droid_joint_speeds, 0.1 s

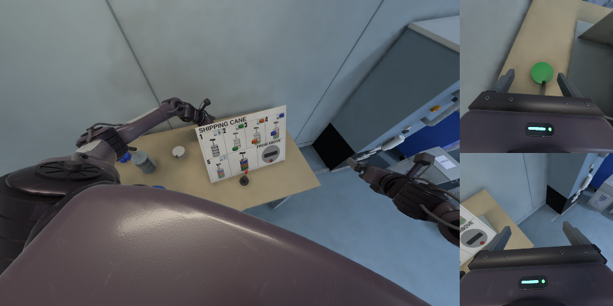R joints -25 70 10 125 -29 -37 88, 513 -338 265, 77 0 -64, 0 -100 0, 110. L joints 35 49 -46 65 -41 2 42, 628 310 95, 53 -42 -74, -62 -79 -1, 90. Torso joints 806. Base. Camera 118 25 751, 47 19 -86, 37 -93 0

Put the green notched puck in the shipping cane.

[0.00, 0.00, 0.00, 0.00, 0.00, 0.00, 0.00, 0.00, -0.12, -0.09, -0.08, -0.26, 0.13, 0.36, -0.33, 0.18, 0.001, 0.000, 0.000, 0.00]
